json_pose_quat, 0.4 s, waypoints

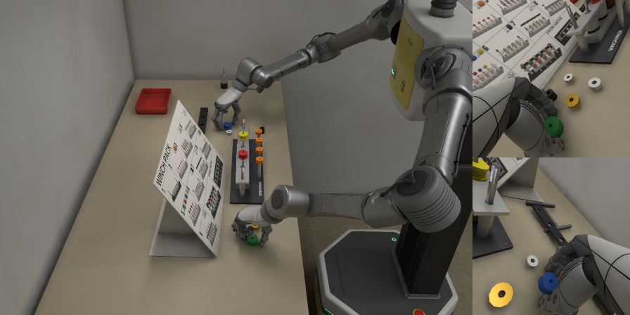R 664 -261 16, 0 0 -100, 86 51 0, 39, tips 14 23 134, 26 78 135, 7 79 135, -11 45 64. L 565 347 16, 0 0 -100, -87 49 0, 39, tips 14 -22 134, 25 -78 135, 7 -77 135, -11 -45 64. Base. Camera 582 1278 988, 3 -80 -59, -100 -3 0
{"right": {"position": [0.664, -0.261, 0.016], "rotation": [0.000, -0.497, -0.868, 0.000], "gripper": 0.039, "thumb": [0.014, 0.023, 0.134], "index": [0.026, 0.078, 0.135], "middle": [0.007, 0.079, 0.135], "ring": [-0.011, 0.045, 0.064]}, "left": {"position": [0.565, 0.347, 0.016], "rotation": [0.000, 0.503, -0.865, 0.000], "gripper": 0.039, "thumb": [0.014, -0.022, 0.134], "index": [0.025, -0.078, 0.135], "middle": [0.007, -0.077, 0.135], "ring": [-0.011, -0.045, 0.064]}, "base": [0.000, 0.000, 0.000]}

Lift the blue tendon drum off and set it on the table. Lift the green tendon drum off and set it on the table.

{"right": {"rotation": [0.002, -0.500, -0.866, 0.001], "gripper": 0.048, "thumb": [0.013, 0.018, 0.134], "index": [0.026, 0.082, 0.135], "middle": [0.007, 0.083, 0.135], "ring": [-0.011, 0.043, 0.071]}, "left": {"position": [0.565, 0.347, 0.015], "rotation": [0.000, 0.507, -0.862, 0.002], "gripper": 0.051, "thumb": [0.014, -0.018, 0.134], "index": [0.026, -0.084, 0.135], "middle": [0.007, -0.085, 0.135], "ring": [-0.011, -0.043, 0.071]}, "base": [0.000, 0.000, 0.001]}
